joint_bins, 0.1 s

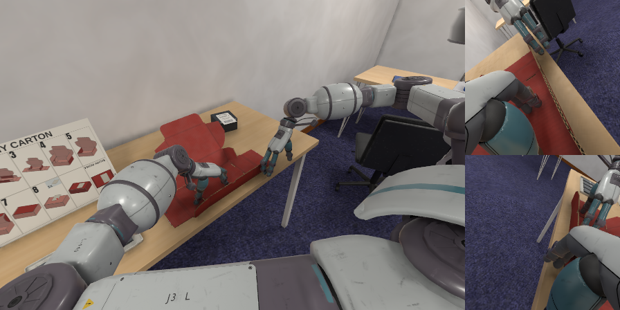R joints 102 57 -88 111 106 -59 -43, 581 -149 854, -11 -4 -99, -1 100 -3, 119, tips 21 -14 152, 30 130 153, 5 131 154. L joints 103 57 -90 105 107 -50 -51, 650 164 839, 3 -3 -100, -6 100 -4, 119, tips 22 13 152, 30 -130 154, 6 -131 154. Torso joints 421. Base. Camera 144 453 1480, 62 -48 -62, -62 -78 -1

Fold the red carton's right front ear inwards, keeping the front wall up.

129 123 128 121 131 126 125 255 128 128 128 128 128 128 128 128 128 128 128 128 128 128 128 128 230 128 128 128 128 128 128 128 128 128 128 128 128 128
